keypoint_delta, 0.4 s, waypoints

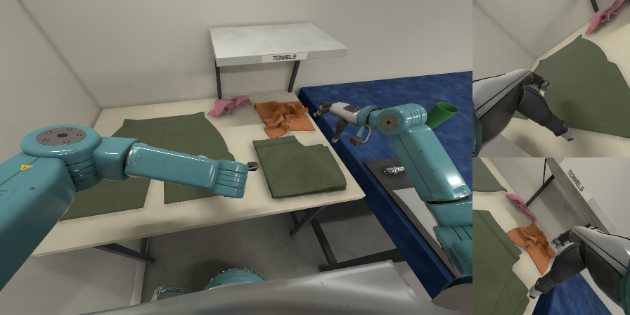R 325 411 464, -4 94 33, -39 -32 87, 96, tips 15 -12 123, 21 106 124, 4 106 125. L -100 468 281, -12 98 12, 71 17 -68, 96, tips 15 12 123, 21 -106 124, 4 -106 125. Base. Head -8 52. Camera 556, 0 79 61, 100 0 0

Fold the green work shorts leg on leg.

R490536491513486441482539437t500500500i500500500m500500500 L500500500
